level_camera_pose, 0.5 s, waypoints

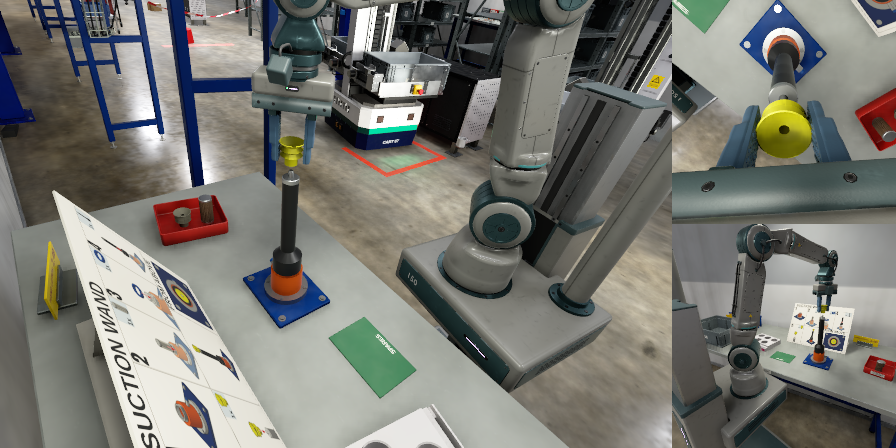R -42 255 529, 0 100 0, -100 0 4, 38. Base. Camera 569, 7 59 81, 99 -11 0
R489564382500600500400500504038 B500500500

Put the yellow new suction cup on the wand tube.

R490569382500600500400500504026
